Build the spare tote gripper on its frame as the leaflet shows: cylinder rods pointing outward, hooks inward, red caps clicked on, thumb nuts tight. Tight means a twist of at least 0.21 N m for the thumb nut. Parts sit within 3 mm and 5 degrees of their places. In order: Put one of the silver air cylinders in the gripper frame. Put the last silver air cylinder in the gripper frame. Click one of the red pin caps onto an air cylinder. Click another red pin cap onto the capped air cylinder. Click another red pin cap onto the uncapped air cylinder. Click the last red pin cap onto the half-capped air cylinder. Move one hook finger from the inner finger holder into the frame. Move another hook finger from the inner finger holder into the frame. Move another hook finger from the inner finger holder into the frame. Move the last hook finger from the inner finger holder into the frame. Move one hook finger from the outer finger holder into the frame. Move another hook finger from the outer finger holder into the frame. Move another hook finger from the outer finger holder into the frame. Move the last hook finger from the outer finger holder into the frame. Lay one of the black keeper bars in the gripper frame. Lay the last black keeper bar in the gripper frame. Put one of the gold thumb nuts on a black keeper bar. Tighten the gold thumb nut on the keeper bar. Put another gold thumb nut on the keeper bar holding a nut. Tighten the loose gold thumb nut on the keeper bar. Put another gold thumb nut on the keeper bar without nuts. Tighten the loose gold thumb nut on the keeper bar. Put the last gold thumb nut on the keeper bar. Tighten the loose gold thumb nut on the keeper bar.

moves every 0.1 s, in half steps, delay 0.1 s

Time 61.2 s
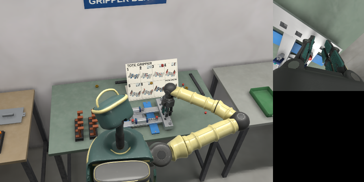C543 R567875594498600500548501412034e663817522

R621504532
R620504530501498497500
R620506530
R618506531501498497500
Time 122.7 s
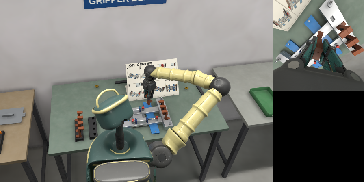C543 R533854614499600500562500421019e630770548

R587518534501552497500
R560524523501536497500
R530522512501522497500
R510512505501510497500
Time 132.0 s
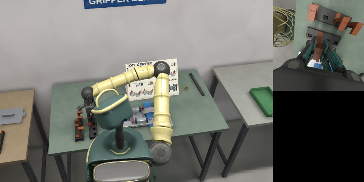C543 R436858563499600500480499598019e549776593

R613492511e619508481
R604498510e607512479
R591504509
R560512507
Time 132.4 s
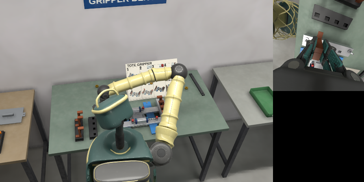C543 R460857565499600500480499598019e576778589

R531516503
R511512502
hold
hold
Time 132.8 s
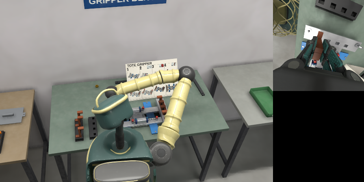C543 R469859566500600500480500598019e585780587

hold
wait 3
R503504501
R503508503
R503512501
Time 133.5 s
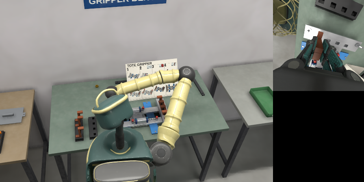C543 R470860567500600500480500598019e585780587

R500516500
R500520500
R500524500
R500520500
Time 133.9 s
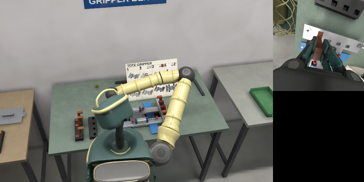C543 R470864567500600500480500598019e585782588

R499512498
R499504498
hold
hold
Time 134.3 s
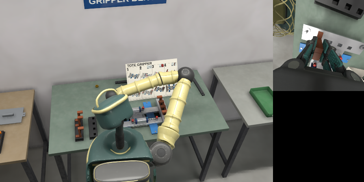C543 R470867567500600500480500598019e584783589

hold
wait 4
R497502499500500500515
R497502499500500500513
hold
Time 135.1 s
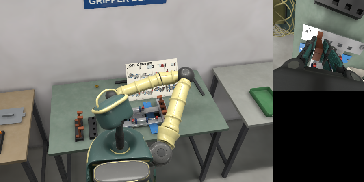C543 R470867567500600500480500598029e584783589

hold
hold
hold
R500470500
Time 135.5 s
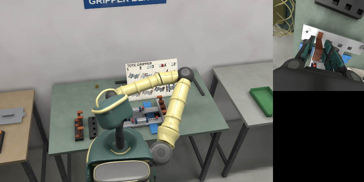C543 R470867567500600500480500598032e584783589

R497444499e506478487
R483444494e488476492
R461462487e460476502
R425480477e418474514
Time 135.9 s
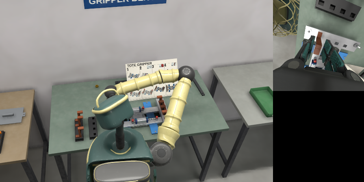C543 R467857566499600500480500598032e584779587

R395490464e381474519
R380496459e365476516
R378500458e361482511
R382504459e365488505
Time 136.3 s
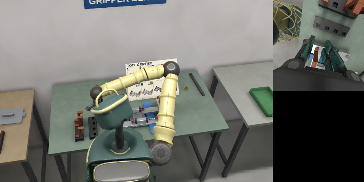C543 R444855559500600500480500598032e561774590

R382510459e367494498
R390514462e378500494
R405518467e397506493
R437522479e428510495
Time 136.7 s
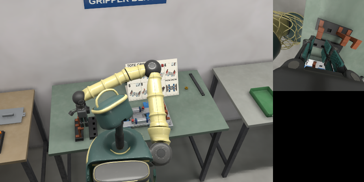C543 R420857550501600500480500598032e531772590

R466522489e461510499
R486514497e484510502
hold
hold
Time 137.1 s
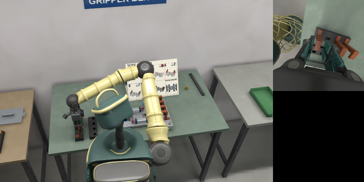C543 R413861548500600500480500598032e520774590

hold
hold
R500524500
R500546500500498500500
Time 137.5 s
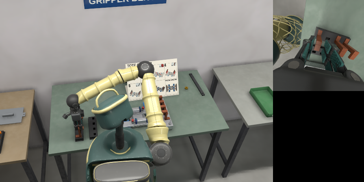C543 R413861548500600500480500598032e520774590

R500548500
R500540500
R500528500
R500518500
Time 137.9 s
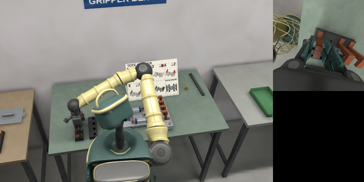C543 R413871548500600500479500598032e518778591

hold
hold
R500500500500500500478
R500500500
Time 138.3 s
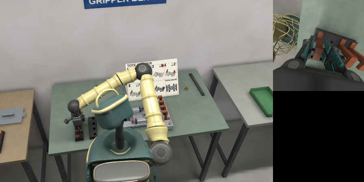C543 R413873548500600500479500598032e518779592

hold
hold
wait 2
R500472500
R499446498
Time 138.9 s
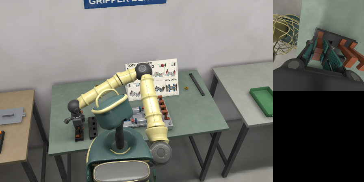C543 R413872548500600500479500598019e518779592

R501440497
R500450500
R498470501
hold
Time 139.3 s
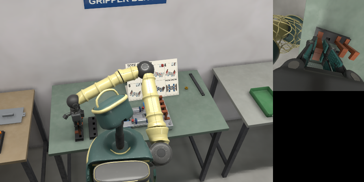C543 R413860548500600500479500598019e520774590

hold
hold
R532496518
R565490536
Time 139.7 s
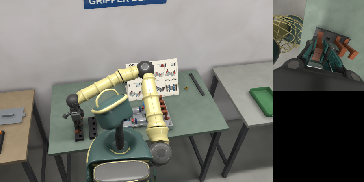C543 R413860548500600500479500598019e520774590

R590484552
R601482558
R604482562
R606484561501502497500
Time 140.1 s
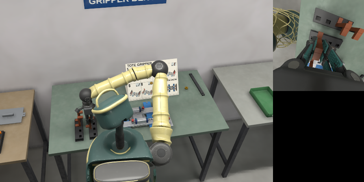C543 R433857560499600500479500598019e542774592

R609486564e628516493
R607490563e624524490
R596500556
R582510548
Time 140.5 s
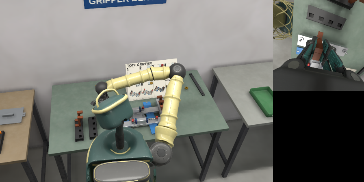C543 R457855573499600500480500598019e570777590

R554518531
R530524517
R509516507
hold
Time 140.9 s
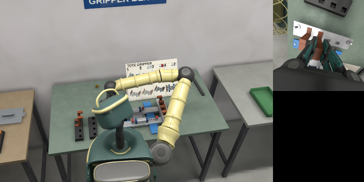C543 R467860579500600500480500598019e584782588

hold
hold
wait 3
R502504499
R503510501
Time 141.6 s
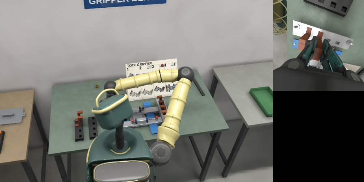C543 R467860579500600500480500598019e584782588

R500512500
R500514500
R500520500
R500524500
